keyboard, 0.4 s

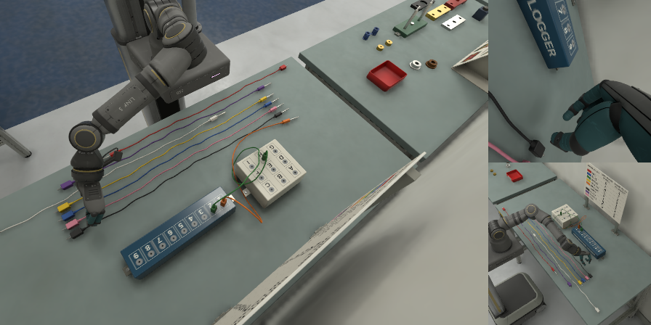R -328 673 192, -44 85 -27, 48 -2 -88, 11, tips 13 23 104, 13 56 105, 6 37 62. Base. Camera 747, 8 87 48, 100 -10 0

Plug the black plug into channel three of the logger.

> a33 f37 s20 k4 q6 j8
